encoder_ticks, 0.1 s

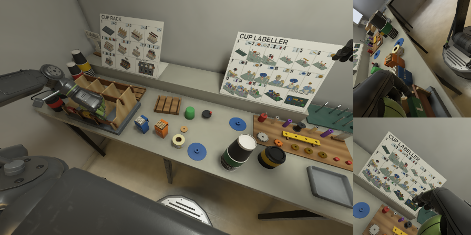R joints 93 47 -46 105 -109 112 -134, 475 -240 432, 0 0 -100, 100 0 0, 96, tips 15 -12 123, 21 106 124, 4 106 125, -13 107 122, -28 104 102. L joints 54 91 -71 83 133 -76 -113, 338 492 112, 13 -1 -99, 1 100 -1, 20, tips 15 -23 124, 15 -71 125, 6 -45 63, -10 -43 56, -21 -42 51. Torso joints 418. Base. Head 20 52. Camera 92 27 600, 58 21 -79, 34 -94 0
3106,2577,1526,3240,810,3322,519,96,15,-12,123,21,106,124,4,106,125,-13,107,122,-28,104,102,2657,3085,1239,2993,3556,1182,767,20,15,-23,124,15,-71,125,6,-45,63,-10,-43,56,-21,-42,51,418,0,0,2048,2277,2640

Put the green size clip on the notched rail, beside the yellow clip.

3106,2578,1526,3240,810,3322,519,96,15,-12,123,21,106,124,4,106,125,-13,107,122,-28,104,102,2654,3076,1237,2979,3557,1177,759,5,15,-35,121,16,-60,122,6,-45,63,-10,-43,56,-21,-41,52,418,0,0,2048,2275,2639
